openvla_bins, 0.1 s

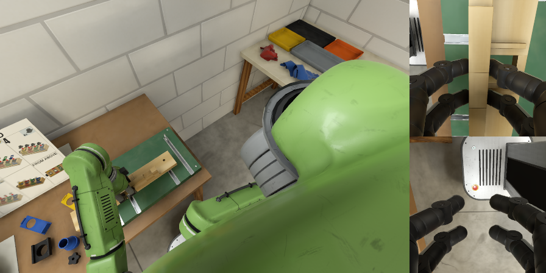R -9 313 609, 0 50 87, 61 69 -39, 25, tips 19 -20 147, 18 20 147, -18 20 147, -18 -20 147. L -285 191 648, -1 51 86, -61 -68 40, 11, tips 18 14 146, 18 -14 146, -18 -14 146, -18 13 146. Base. Camera 814, 0 -50 -86

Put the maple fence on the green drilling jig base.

128 128 128 128 128 128 50 128 128 128 128 128 128 128 128 128 128 128 128 125 109 138 129 128 128 1 128 128 128 128 128 128 128 128 128 128 128 128 128 128 128
